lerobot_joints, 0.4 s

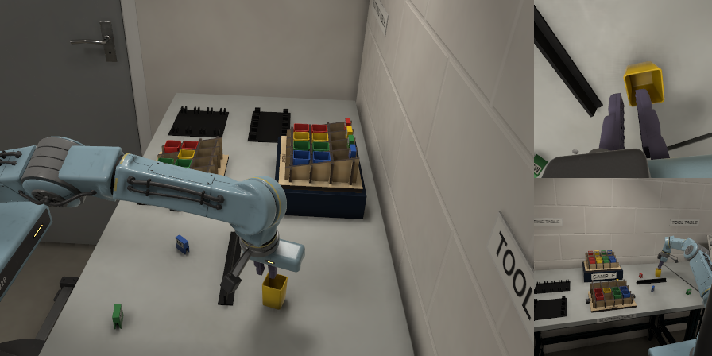R joints 22 66 31 39 -41 92 -106, 760 -115 82, 7 25 -97, 95 -30 0, 13. Torso joints 489. Base. Camera 782 -785 731, -2 83 -55, 100 4 2
{"j1.pos": 22.1, "j2.pos": 65.5, "j3.pos": 30.6, "j4.pos": 38.8, "j5.pos": -40.6, "j6.pos": 92.2, "j7.pos": -106.2, "grip.pos": 18, "t1.pos": 488.7, "forward.pos": 0.0, "left.pos": 0.0, "turn_left.pos": 0.0}

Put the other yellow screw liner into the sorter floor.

{"j1.pos": 22.0, "j2.pos": 67.4, "j3.pos": 30.6, "j4.pos": 39.2, "j5.pos": -40.0, "j6.pos": 89.3, "j7.pos": -105.2, "grip.pos": 18, "t1.pos": 488.7, "forward.pos": 0.0, "left.pos": 0.1, "turn_left.pos": 0.0}
